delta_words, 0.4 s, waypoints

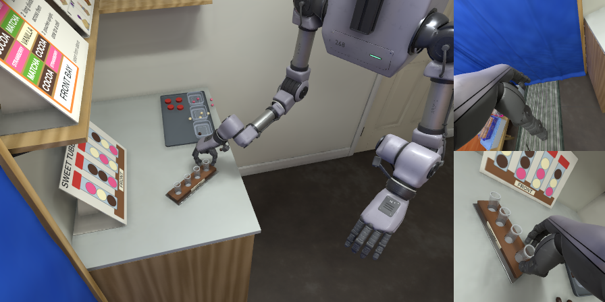R -89 977 940, -1 100 -4, -99 0 16, 40, tips 14 19 124, 23 75 126, 5 74 125, -11 41 63, -27 38 57. L 354 726 449, 0 100 0, 72 0 69, 96, tips 15 12 123, 26 -105 124, 5 -106 125, -16 -106 122, -40 -102 103. Base. Camera 1040, 0 70 72, 100 0 0

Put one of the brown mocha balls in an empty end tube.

R up 34 open 1t500500500i500500500m500500500r500499503l500499502 B500500500
